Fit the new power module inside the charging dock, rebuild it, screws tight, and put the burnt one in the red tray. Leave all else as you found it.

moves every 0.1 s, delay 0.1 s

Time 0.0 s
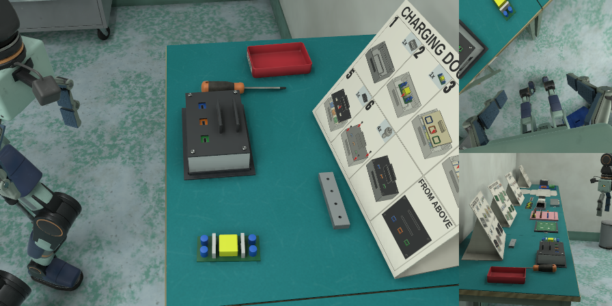C547 R431622365500600500467500406138e366501397

hold
B503501505
B511503516
B521507532
B530511546
B537514557
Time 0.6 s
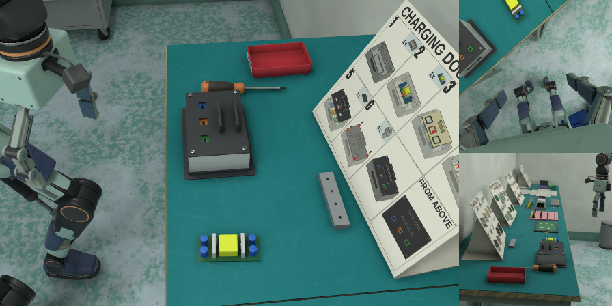C547 R443621374500600501476501403138e376501400

B542516565
B544516569
B543516567
B540515562
B535513554
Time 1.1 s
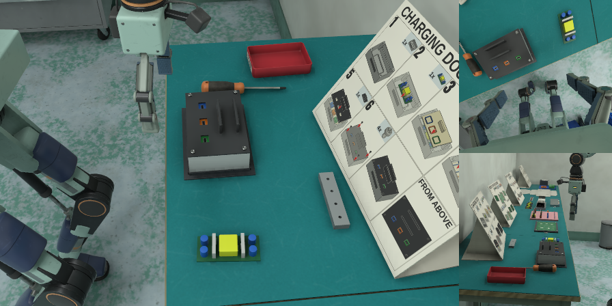C547 R475622404500600500501500400138e403501413

B527510543
B517506528
B507502512
hold
hold
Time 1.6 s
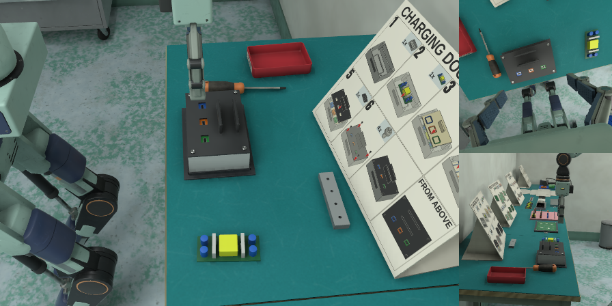C547 R484622417500600500510500400138e411502419

hold
hold
R499501504500495499460
R498502510500488498460
R497504517499478496460
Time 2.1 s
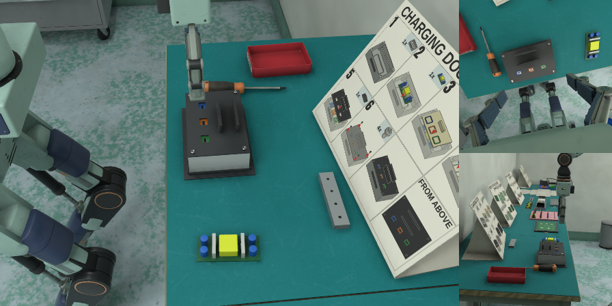C547 R483622419501600500518500402129e410501419

R496505523499470495460
R494506527498466494460
R494506528498465494460
R494506529497464494463
R494506528496464494500
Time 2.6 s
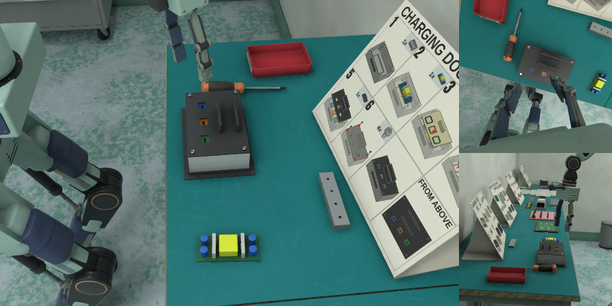C547 R480625433512599501573491432058e404500422

R494506528495465494500
R495506528494465494500
R495505528494465494500
R494506528493465494500
R494506527492466494500
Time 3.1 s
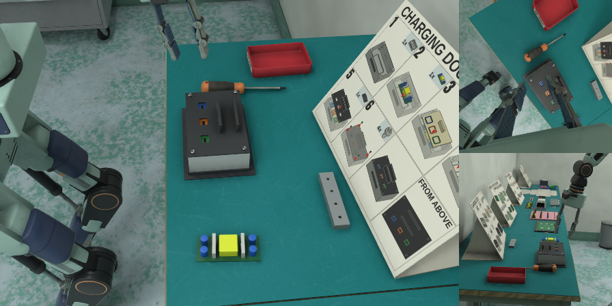C547 R477628449524597501597477495050e401499424

R494506528491466494500
R494506529490466493500
R495506528490466493500
R494506528489466494500
R495505528488467494500
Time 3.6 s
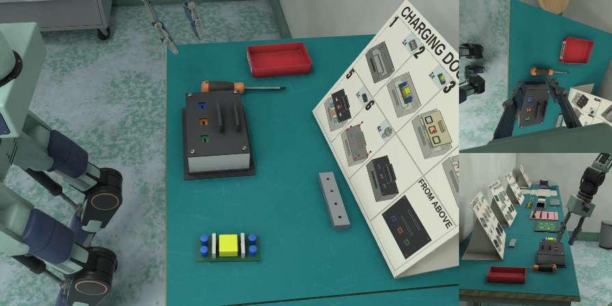C547 R473632464535594502575471560050e402499429

R495506528487467493500
R494506528486468493500
R494506528486468493500
R496505527486469493500
R498505520486472494500
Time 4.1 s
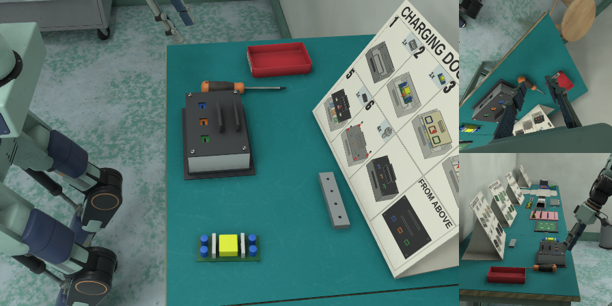C547 R470635479546589502521487597051e407502436

R502504510487476495500
R510504488491484497500
R518504468496492498500
R523505458
R522508460
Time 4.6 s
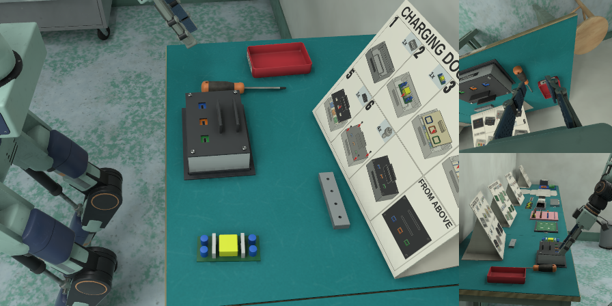C547 R477638471550587503494500600051e410502436

R518515472
R513521485
R508519495
R505513499
R502506500
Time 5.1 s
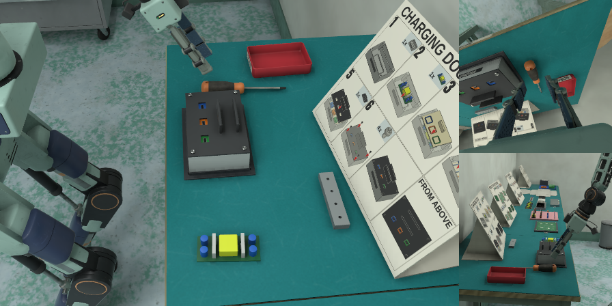C547 R483647463550587503495500600051e420506436

hold
hold
hold
hold
R501507499500499500500
R503514498
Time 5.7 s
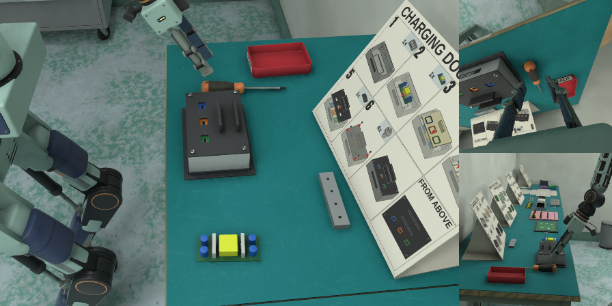C547 R483648463550587503494500600051e422507436

R505522497500498500500
R506526497
R508525498500499500500
R509520500
R508514500
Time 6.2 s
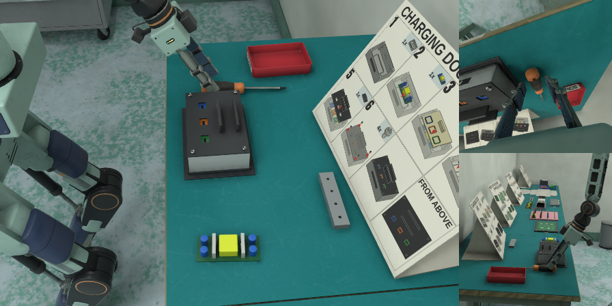C547 R487661461550587504492500600051e437516435

R506509500500500500460
R502505500500500500460
R501501500500500500460
R500500500500500500462
hold
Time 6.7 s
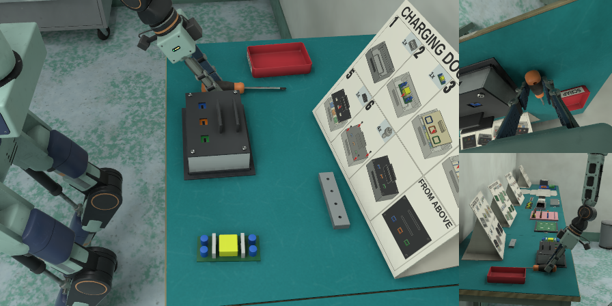C547 R489663461550587504492500600033e440519435

hold
hold
hold
R500496500
R499491501
R495485504500504503500
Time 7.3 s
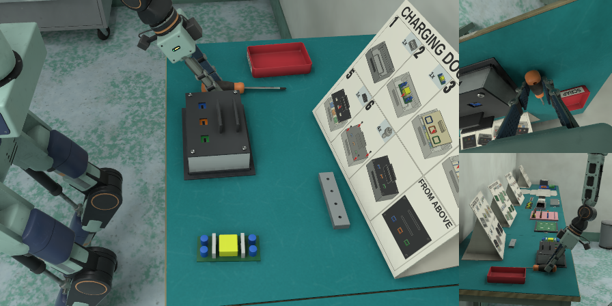C547 R489662462549587504492500600032e438517435

R490480509499508506500
R489480513500510507500
R491485514501509506500
R493488513501508506500
R493489512501509507500
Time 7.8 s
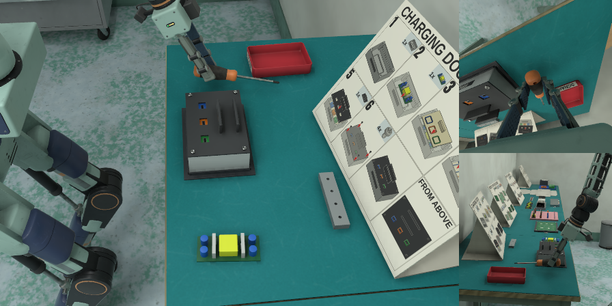C547 R484653467540592498507500600032e425510443

R492490511501509507500
R491489511501509508500e507500483
R491483515503514512500e510501479
R492477520505520517500e513504479
R497473521508523520500e518508478
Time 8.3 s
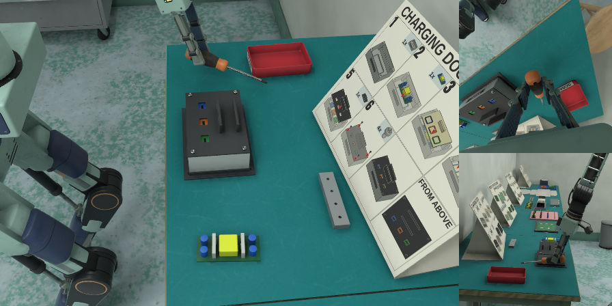C547 R480645474522597493529500596032e429511434

R505472517511523522500e522511475
R513473509514522523500
R519475502517522522500
R521478495519522520500
R521481488520522519500
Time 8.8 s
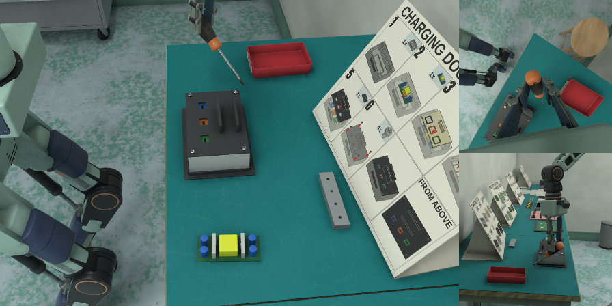C547 R485630481482597517566500575032e441518417

R519485480521522518500
R516489475522522516500
R512493470523522514500
R507497467523521512500
R503501470521518509500
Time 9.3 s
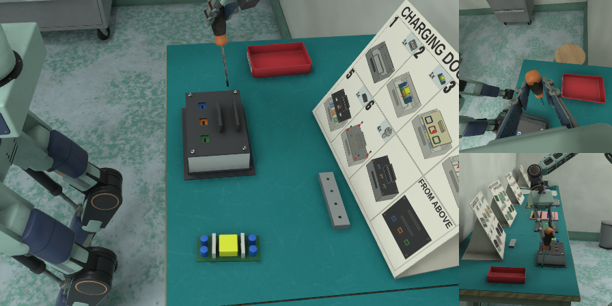C547 R494623468471572563591499542032e444529389

R499504475516514506500
R498505486509508503500
R499506494503503501500
hold
hold
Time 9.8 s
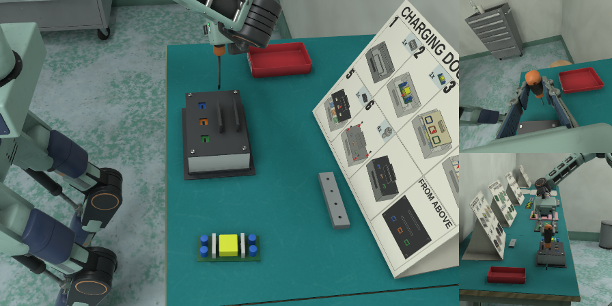C547 R494625459480555581597500524032e442535376

hold
R500501500
R500503500
R500504500
R500505500
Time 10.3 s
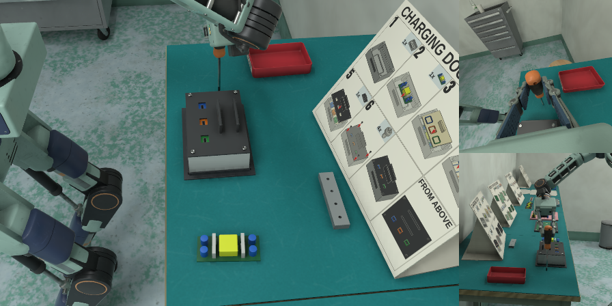C547 R494626459479555581597500525032e442536376

R500500500
hold
hold
hold
hold
hold
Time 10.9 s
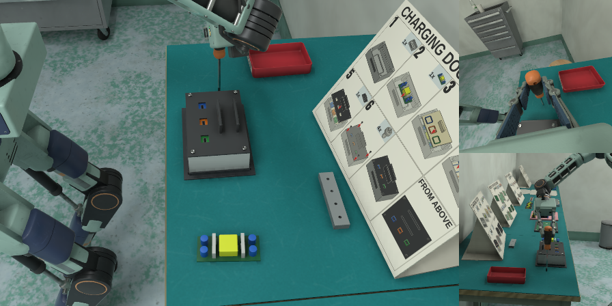C547 R494626459479555581597500525032e442536376

hold
R499502499
R499504500
R500505500494500499500
R500505501486500497500
R500506501480500495500
R500507500476500494500
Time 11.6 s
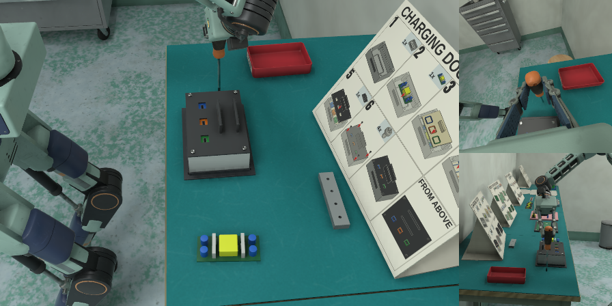C547 R494626460481567572597500525032e440528384

R501507500474501494500
R500508501473501493500
R500508501473500493500
R500508500473500493500
R500508501474500493500
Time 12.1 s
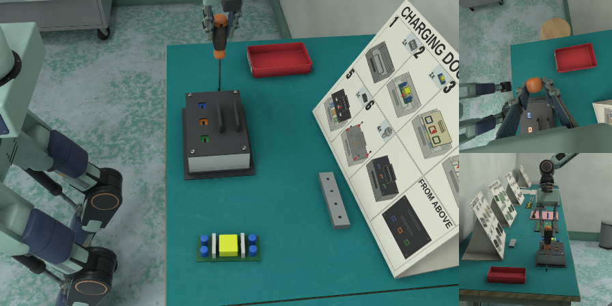C547 R494626461491594534597500525031e432513408

R499507501475500494500
R500507500478500494500
R500506500482500495500
R501506499489500497500
R501506499495500498500
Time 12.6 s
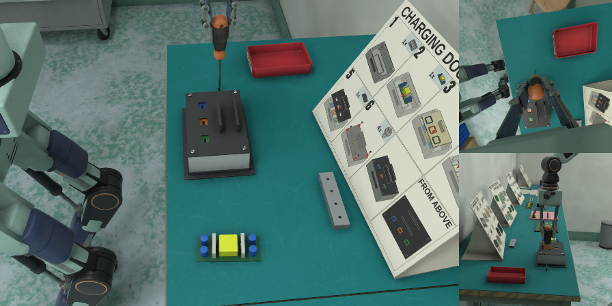C547 R493626462499600502597501525031e429510423

hold
R501505497
hold
hold
R501471498
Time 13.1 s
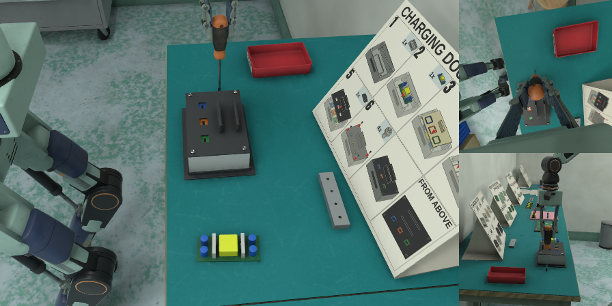C547 R493626462499600502597501525030e429510423

R501441497
R496444497
R493469494
R488483485
R479486474
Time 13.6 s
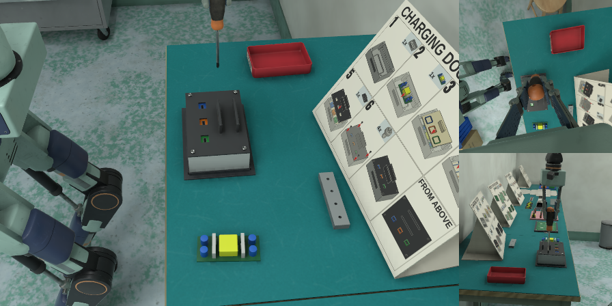C547 R491605458500600500597500525031e416503422

R472491467
R472499467
R477508473
R484514481
R492512490
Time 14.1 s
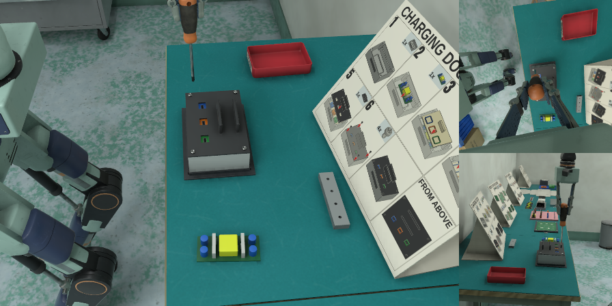C547 R478606443500600500597499525030e400499421

R498507496
R499504499
hold
hold
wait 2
R500499500500512500500
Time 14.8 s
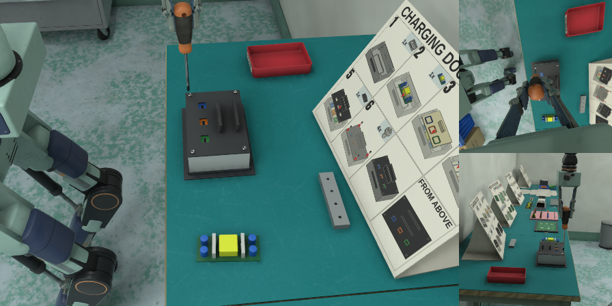C547 R477608442500600500597500525030e401499421

R500499500500526500500
R501500500500539500500
R501500500500549500500
R500500500500553500500
R499500500500555499500
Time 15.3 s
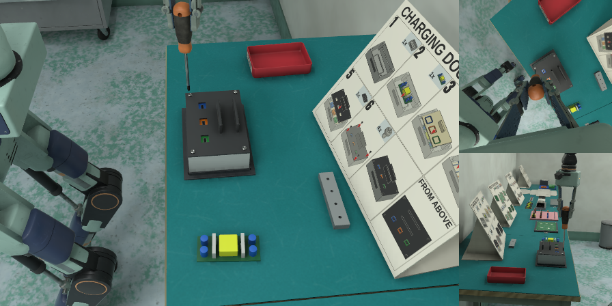C547 R477608442500600500592500460030e401499421

R500500500500555499500
R500500500500555500500
R500500500501554500500
R500500500501555499500
R500499501500555500500
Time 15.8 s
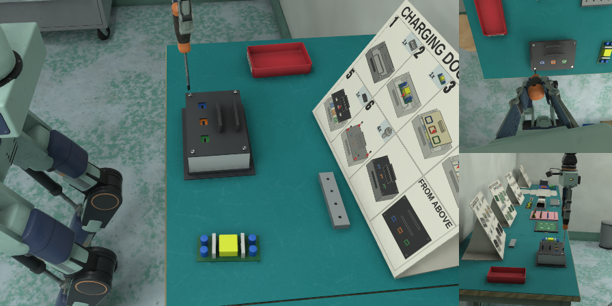C547 R477608442500600500511500401030e400499422

R500499501500555500500
R500500501500555500500
R499500501500556500500
R500500501500555499500
R500500501500555499500
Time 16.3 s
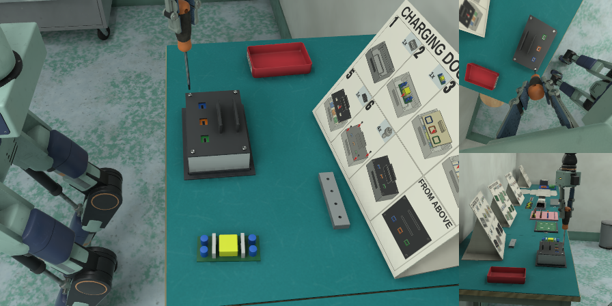C547 R477608442500600500419500442030e400499423

R500500501501555500500
R500500501501554500500
R500502501500553500500
R500503501499549500500
R500503501500533500500
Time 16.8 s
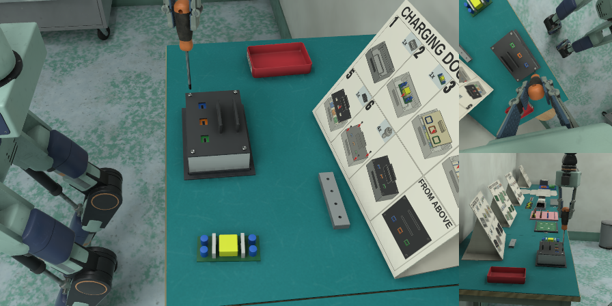C547 R477609443500600500408500540030e401499424

R500503500500518499500
hold
R500500500500502500500
hold
hold
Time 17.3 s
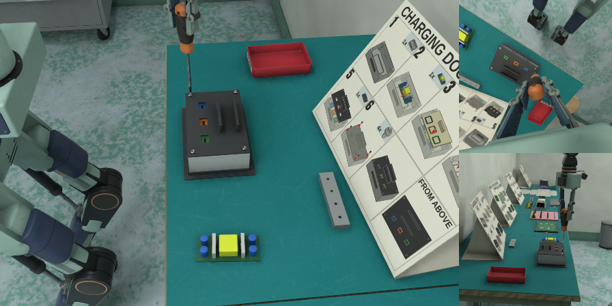C547 R477610443500600500421500561030e401499424

hold
R499501499
R498503499
R499507499
R499509500
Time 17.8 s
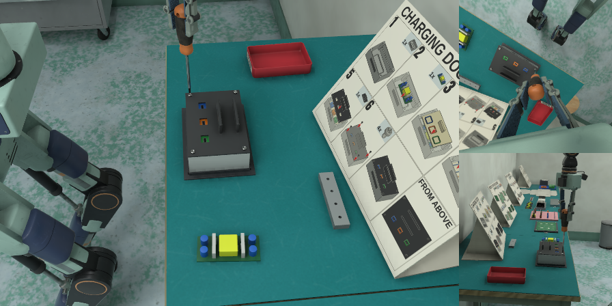C547 R477611443500600500421500561030e401499424

R500506500
hold
R500505500
hold
R499505500500496500500
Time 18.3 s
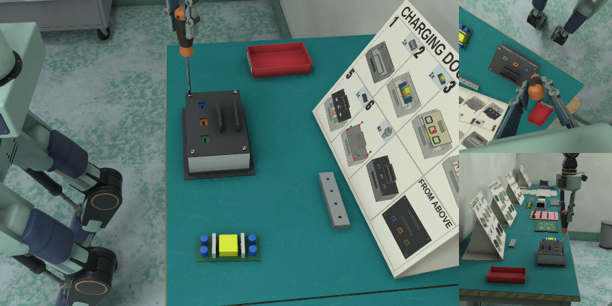C547 R477612443500600500421500561030e402499424

R500505499500475500500
R501505499500453500500
R501505499500444501500
R501505499499443500500
R500505499500442500500
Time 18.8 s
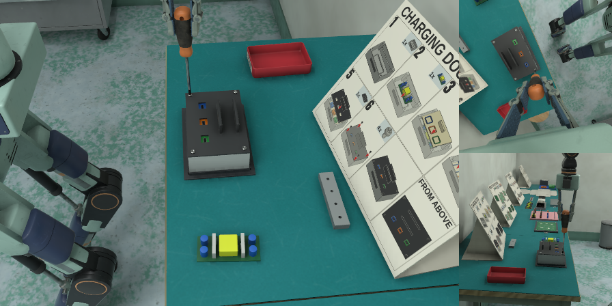C547 R477612442500600500401500486030e402499423

R500504499500441500500
R501504500499442500500
R501504500499442500500
R501504500500441500500
R501504499500441500500
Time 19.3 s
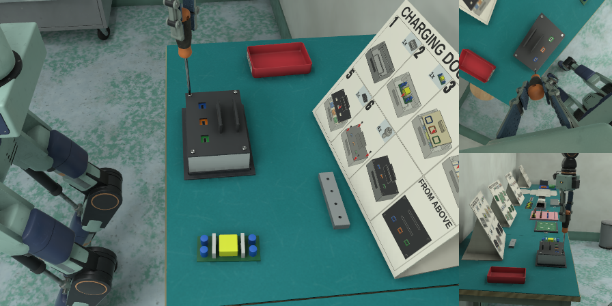C547 R477612442499600500469500405030e403499422

R501504500500442500500
R501504500500441500500
R501504501500441499500
R501504501500441499500e502501495
R501504501499442500500
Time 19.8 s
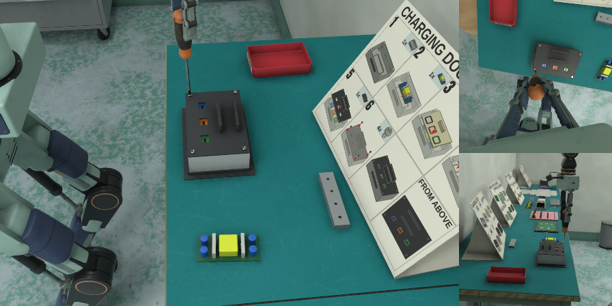C547 R477612442500600500571500429030e403499421

R501504501500441500500
R500504501500442500500
R500504501500441500500
R500504501500441500500
R500504500500442500500
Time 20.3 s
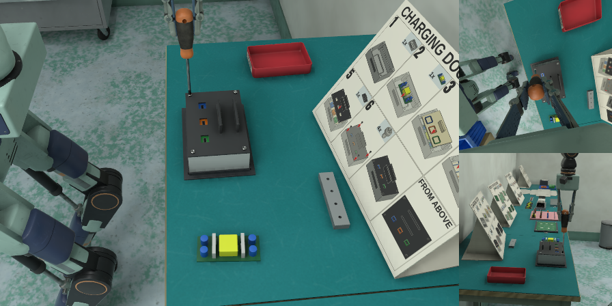C547 R477612443500600500595501532030e404500420

R500504500500442500500
R500503500500445500500
R500499500500466500500
R500494500500492500500
R500493500500522499500
